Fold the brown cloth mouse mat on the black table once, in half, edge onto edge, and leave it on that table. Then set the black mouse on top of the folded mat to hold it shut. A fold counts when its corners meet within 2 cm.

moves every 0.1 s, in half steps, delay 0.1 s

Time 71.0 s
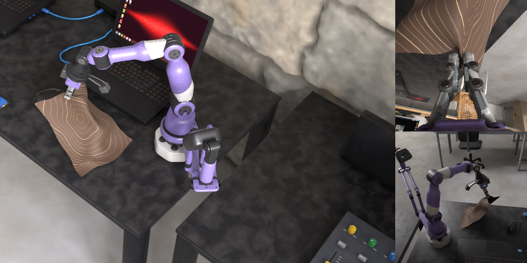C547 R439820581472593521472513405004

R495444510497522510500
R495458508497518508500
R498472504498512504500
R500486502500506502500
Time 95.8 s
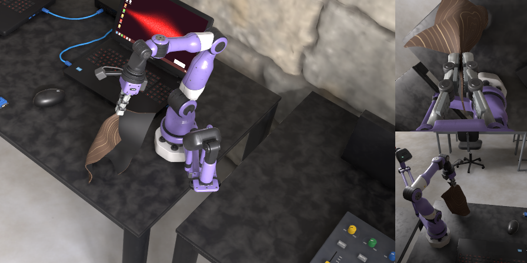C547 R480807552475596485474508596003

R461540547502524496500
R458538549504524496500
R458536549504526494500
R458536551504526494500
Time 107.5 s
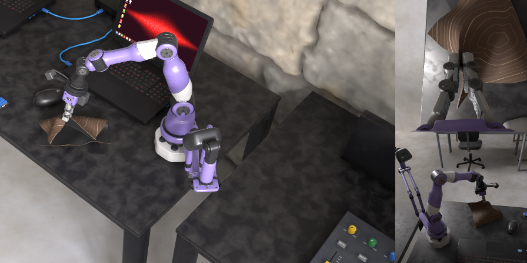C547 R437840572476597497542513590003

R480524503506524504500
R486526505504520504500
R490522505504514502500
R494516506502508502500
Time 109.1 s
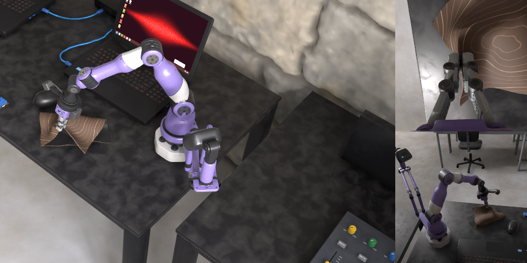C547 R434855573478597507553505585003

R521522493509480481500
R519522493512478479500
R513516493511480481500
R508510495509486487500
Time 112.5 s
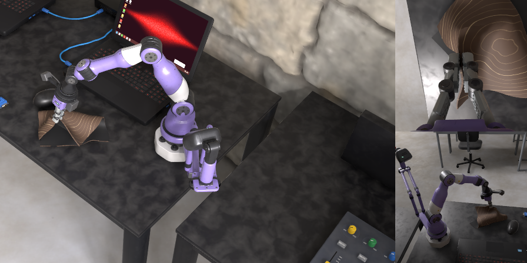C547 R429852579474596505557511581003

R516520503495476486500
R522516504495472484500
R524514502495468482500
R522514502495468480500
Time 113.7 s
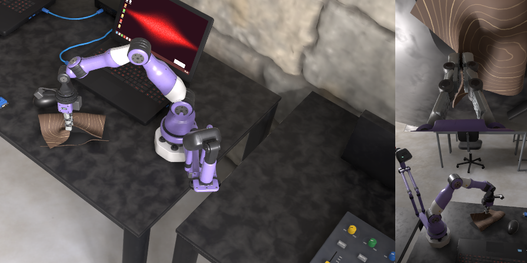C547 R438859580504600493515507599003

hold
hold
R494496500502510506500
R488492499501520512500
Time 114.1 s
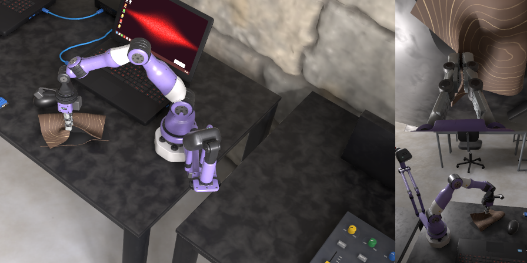C547 R438859580504600493516507598003

R484484499503526516500
R482478501503530518500
R480470505501532520500
R477464506499532518500
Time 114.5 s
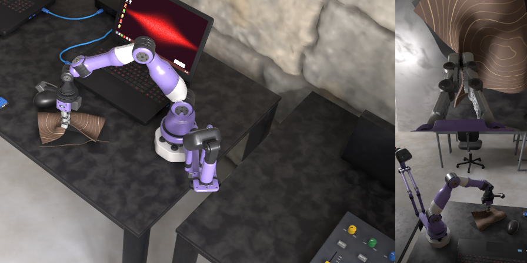C547 R434855580489599495535508593003

R477460508499532518500
R479460513499528516500
R482466521497520512500
R486476525497512508500
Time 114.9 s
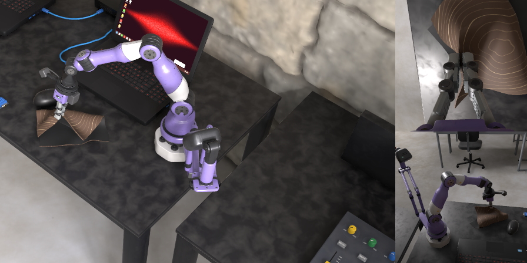C547 R429847583476597498554515583003

R491498515502506504500
R498520504
R502532498502498500500
R502534496504496498500
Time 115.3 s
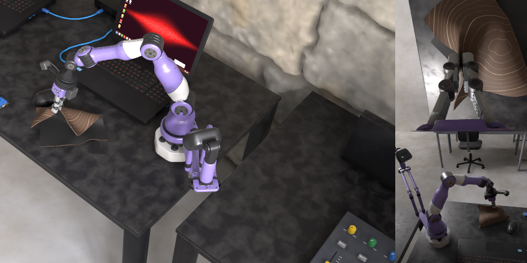C547 R428848585473596499556516581003

R506534494506490494500
R512530495509482489500
R520526495511478487500
R524522496513476485500
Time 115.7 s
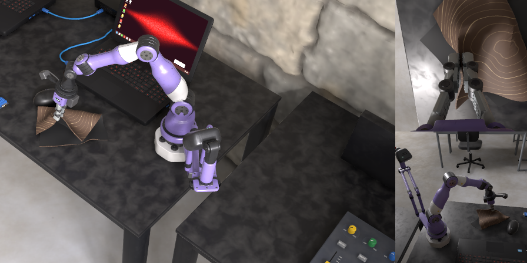C547 R430855584479598502549509587003

R527520494513476483500
R525518494513478483500
R523518490513480485500
R521518487513482487500
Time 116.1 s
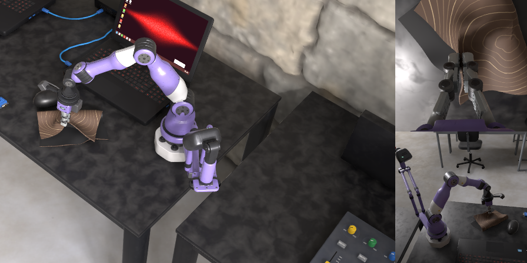C547 R436859583490599509533494594003

R517518485515490491500
R513518485516498497500
R511518485516502499500
R509516485514502499500
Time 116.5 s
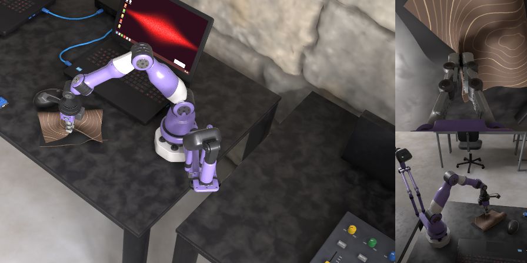C547 R439863580494598521527482595003

R505514486510502499500
R505510490506500500500
R502504496502500500500
hold
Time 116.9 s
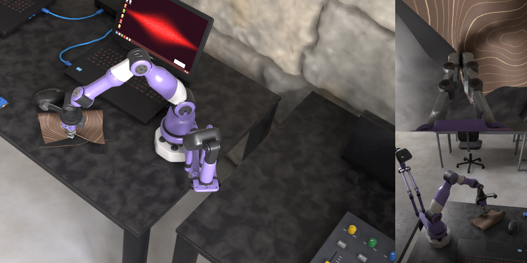C547 R440866577494596527527475593003

R500502500
hold
hold
R500500500
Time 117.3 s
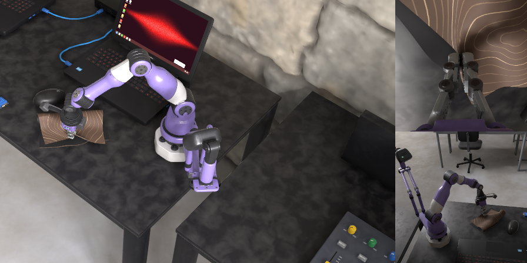C547 R440866577495596527528475593003

R500502498502502500500
R501504492508504503500
R503506490510504503500
R503506490510504503500
R501504492506502502531
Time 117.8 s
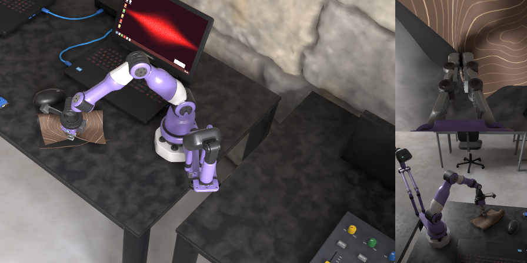C547 R441867576494594533531471591003

R500504496
R500504498500500500500
R500502500
hold
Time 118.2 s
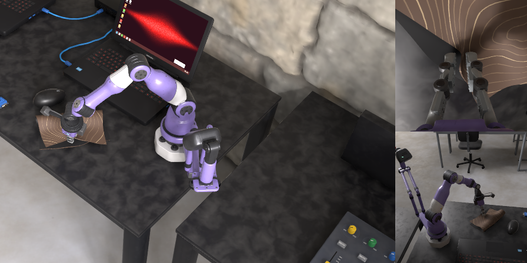C547 R441867575493593535531469590032

hold
R500494498
R500484494
R501472488
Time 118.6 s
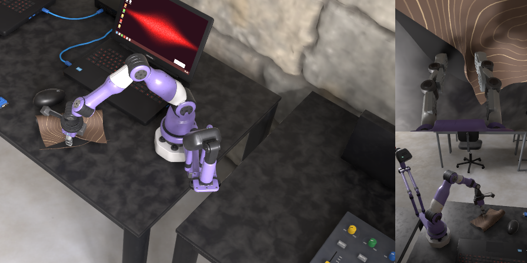C547 R441866575493594535532469590034

R503462484
R503462486496512502503
R503472492490532503500
R502482496484550505500
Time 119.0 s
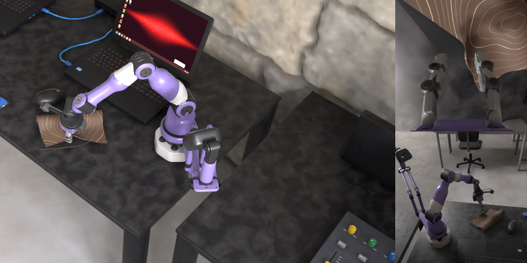C547 R442859572494594533538472588034

R502490498479560507500
R500494502479564509504
R500496506477566508500
R499498510477564508500
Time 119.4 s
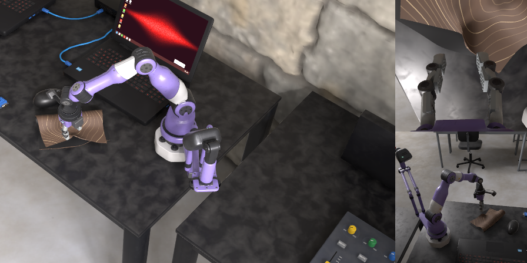C547 R442856572501598519575487565039

R499498514479562507500
R497498516481556507500
R497500516486544505500
R499500512492528503500
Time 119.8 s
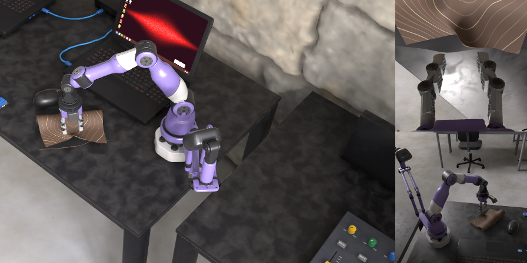C547 R441856575501600503596499527039

hold
hold
R500500500500500500500
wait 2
R500506504500500500494
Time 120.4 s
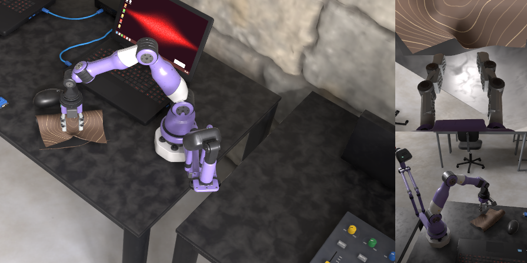C547 R441856576500600500598500519039

R501512508500500500481
R503518510
R503522510500500500477
R502524506
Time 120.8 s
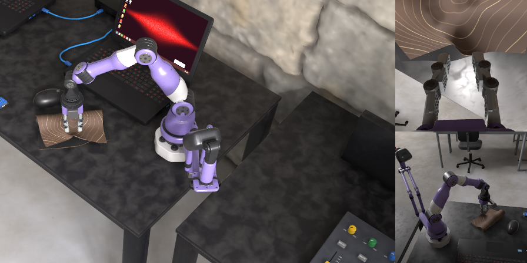C547 R442860578500600500598500518016

R502524500
R500526494
R501526492
R503522492
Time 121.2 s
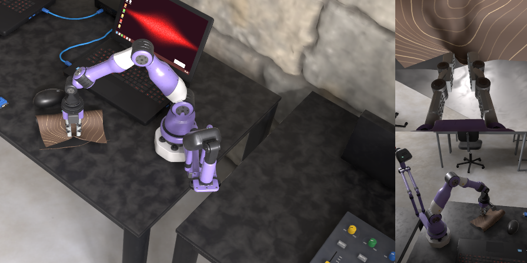C547 R442865577500600500598500519016

R503520492
R500516494
R500510496
R500506496
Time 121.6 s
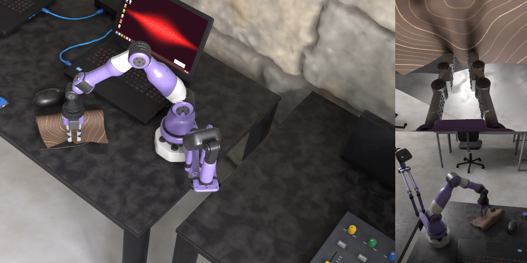C547 R442869576500600500598500518016

R500508498500500500512
hold
R500506498500500498524
R500508498
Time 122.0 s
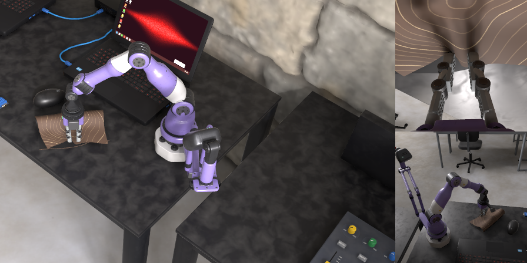C547 R442869576500600501598500518016

R498508498498498500536
R498510498
R498510500500500500522
R498508500
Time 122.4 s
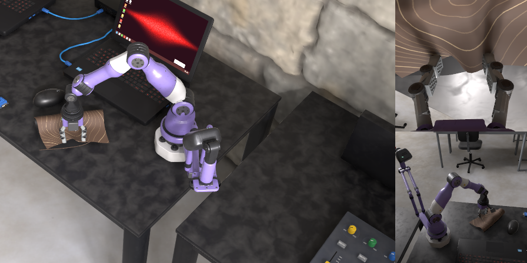C547 R442870575500600500598500519061

R498506500
hold
R498500500
R500488500
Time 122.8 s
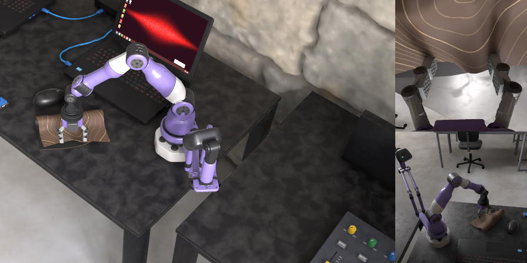C547 R441871575500600500598500519062

R500472502
R500456502
R498448502
R498454502
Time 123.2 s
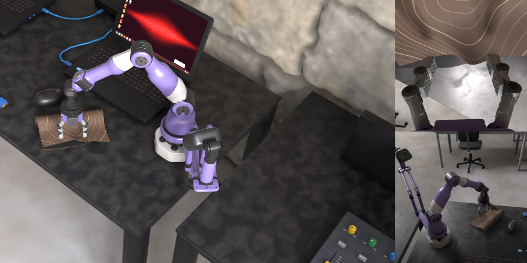C547 R441862576499600500598501519062

R500466502
R500482500
R500494500
hold
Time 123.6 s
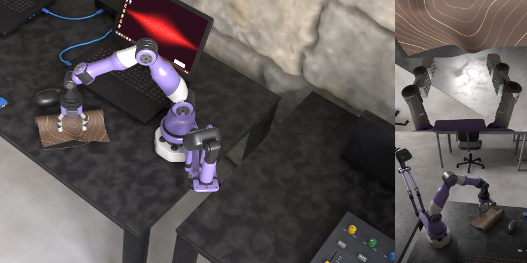C547 R441857576499600500598501519062

hold
R493494520500512498503
R483484543500526500509
R473478566500540502500
R468476586500550500516
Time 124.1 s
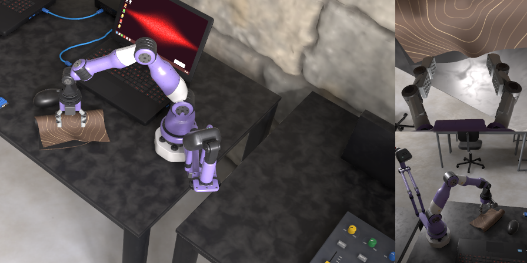C547 R439855582500600500600500505062

R463480598500558500500
R459486603500562500516
R460496605500562500500
R463506602502560500500
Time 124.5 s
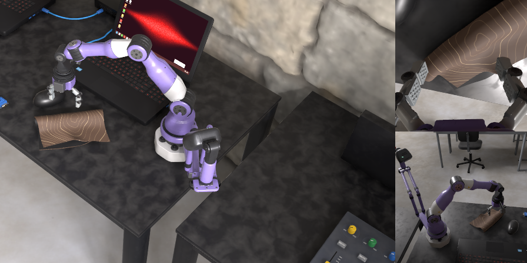C547 R430851604500600499592500461082

R463512592502554500500
R468514578502546500500
R476514560502536502500
R481512541502524502500
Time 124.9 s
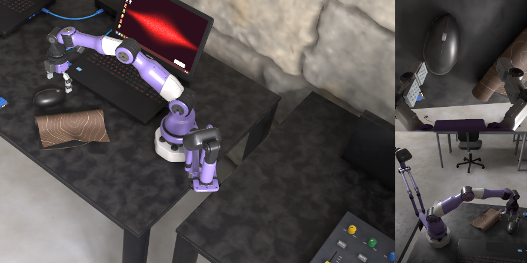C547 R423853623501600499571499429082

R488508521502512500500
hold
hold
hold
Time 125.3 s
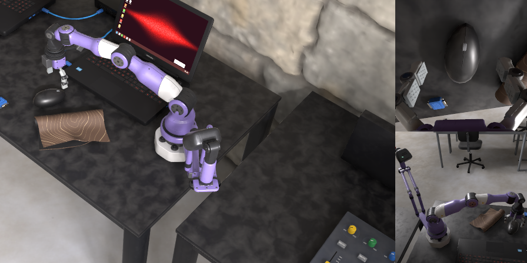C547 R421855627500600500565500424082

R491510491500504500500
R481520485500506500500
R477530482500508500500
R479538482500508502500
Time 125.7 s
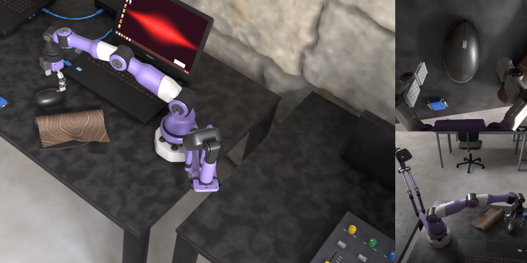C547 R418858625500600500562500422082

R483542485500506502500
R487542489
R490538495500500500500
R494530498
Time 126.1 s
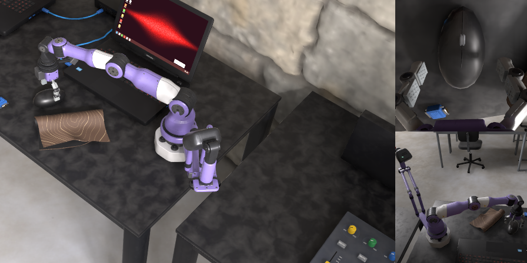C547 R415867622500600500559500419082

R498524498
R498516500
R498508500
R500502500
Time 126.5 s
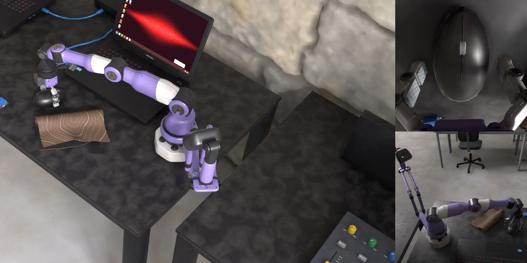C547 R414871622500600500560500420082

hold
R500500500500500500468
hold
hold
hold
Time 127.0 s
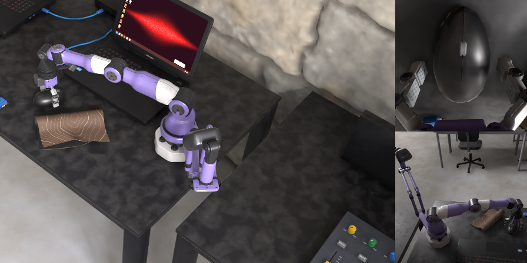C547 R414872622500600500560500420082

hold
hold
hold
hold
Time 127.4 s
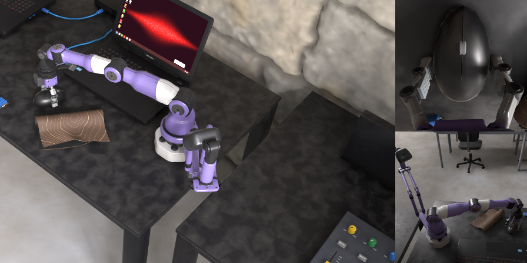C547 R414871622500600500560500420065

R500500500
R500486500
R500466500
R500444500
R502436500
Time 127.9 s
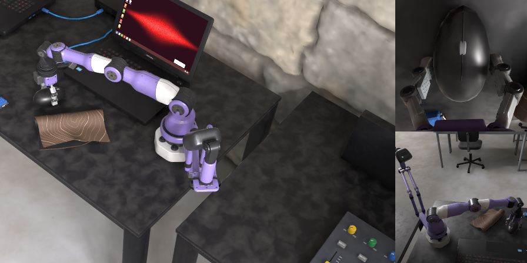C547 R414866622500600500560500420064

R502460500
R500486500
hold
hold
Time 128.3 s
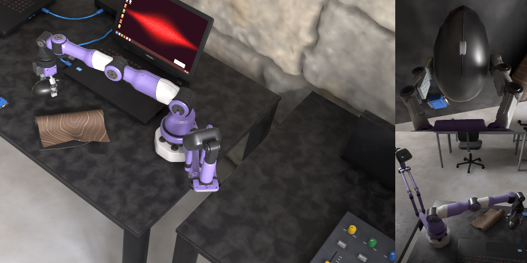C547 R415859622500600500560500420064

hold
hold
R507494486500504500500
R518488473500508500500
R527482460500510500500
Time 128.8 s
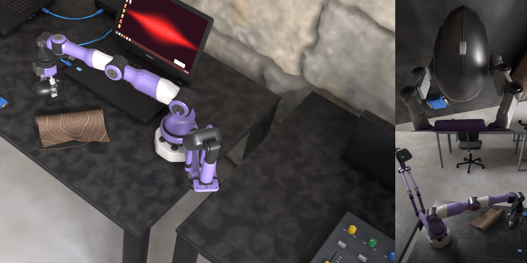C547 R416858620500600500558500418064

R538480445500514500500
R549482429500520498500
R558490420498522498500
R560498416498522498500
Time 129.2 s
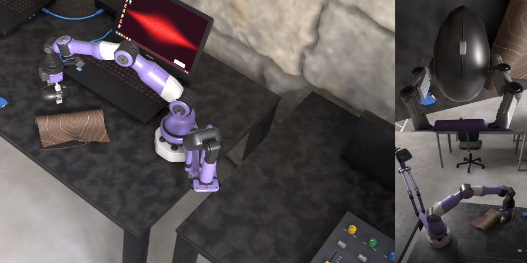C547 R425854607499600501547501412064

R556504418498522498500
R549512427498520498500
R540520441498516498500
R531526456498512498500
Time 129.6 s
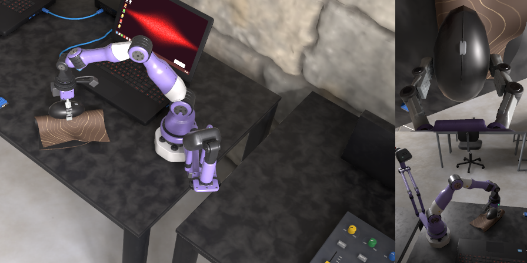C547 R436856590499600501533501406064

R516534477498508498500
R505538492
R500536498
R500532500
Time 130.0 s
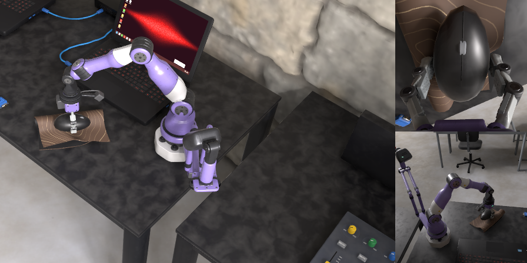C547 R439864585500600500528500404064

R500526500
R500520500
R500516500
R500510502
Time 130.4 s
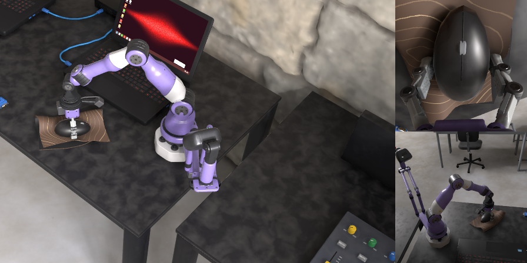C547 R439869585500600500528500404064

hold
hold
R500504500500500500518
hold
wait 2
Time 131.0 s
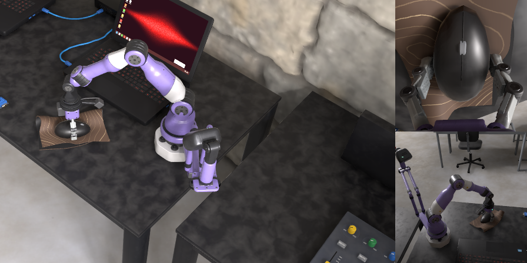C547 R439870585500600500528500404064

hold
hold
hold
R500490500
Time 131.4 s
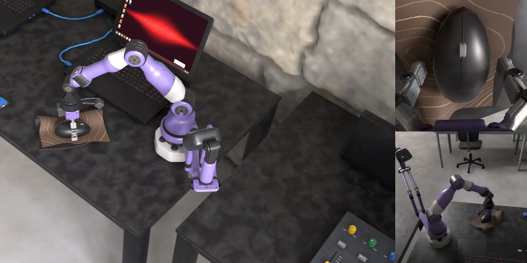C547 R439870585500600500528500404082

R500474500
R500456500
R500440500
R499432510
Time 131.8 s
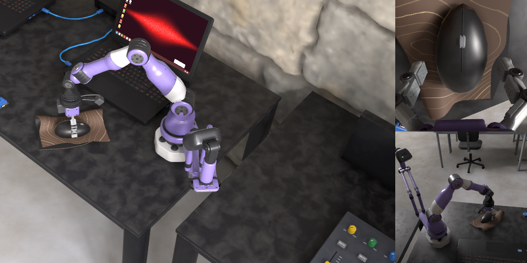C547 R439863585500600500528500404082

R500430524
R499438540
R500450554
R500464556
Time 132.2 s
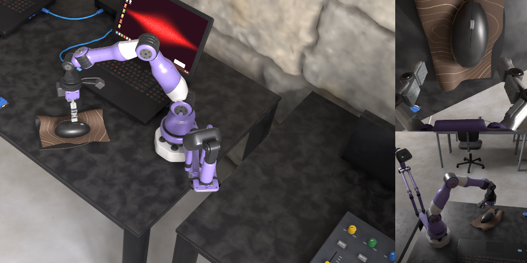C547 R439848592500600500528500404082

R499476548
R500488530
R501496512
hold
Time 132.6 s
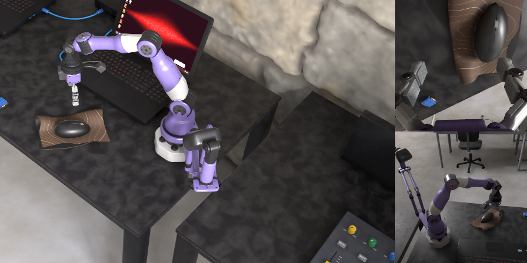C547 R439844600500600500528499404082

hold
R496500498500500500485
R479502490
R459502481500500500460
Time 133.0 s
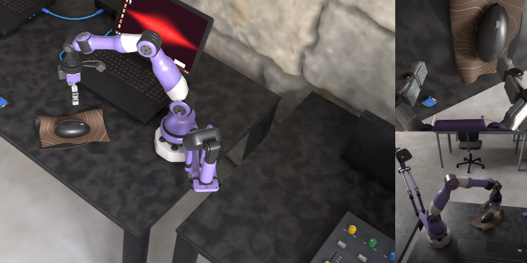C547 R437844600500600500528500404082

R444506474500500500460
R434512469500500502460
R430520467500500502460
R434528471500500500470
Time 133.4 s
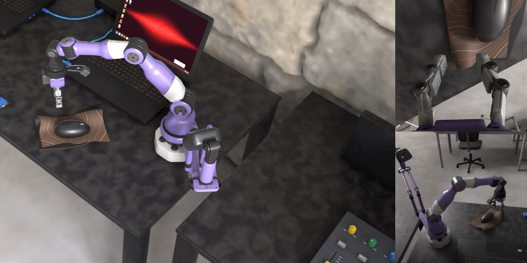C547 R423846593500600500528500404042

R447540478
R463548485500500502500
R478550494
R488548505
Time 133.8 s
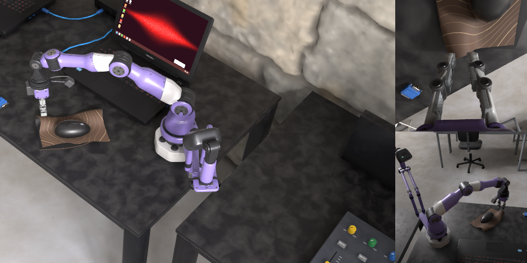C547 R415856590501600500528500404016

R493544512
R497540514
R499534512
R497530510
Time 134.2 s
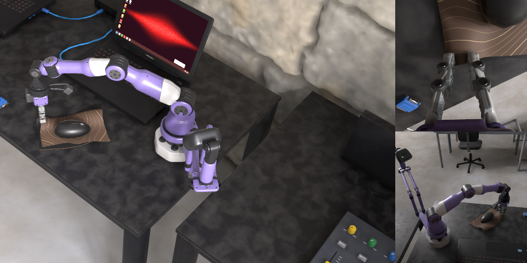C547 R414865592500600500528500404016

R498522506
R500514504
hold
R500500502500500500503
